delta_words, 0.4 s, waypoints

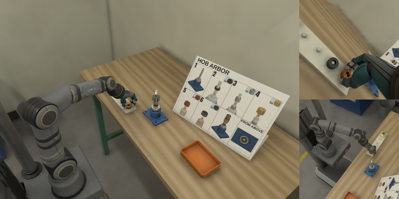R -99 756 838, 0 100 0, 82 0 57, 24, tips 12 20 105, 20 56 105, 5 57 105. Base. Camera 781, 1 65 76, 100 -1 0

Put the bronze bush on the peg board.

R down 1 tipaway 0 open 8t500495500i500506500m500506500
